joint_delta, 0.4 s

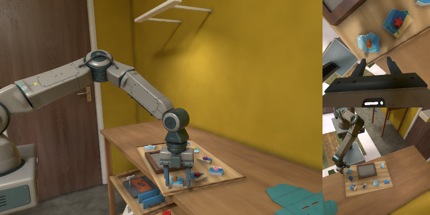R joints -12 65 -52 91 -117 -56 -112, 594 -199 37, 2 2 -100, 76 -65 0, 61. Torso joints 555. Camera 212 -793 423, 48 86 -17, 87 -49 -4

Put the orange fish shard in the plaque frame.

R555428565556600488387466
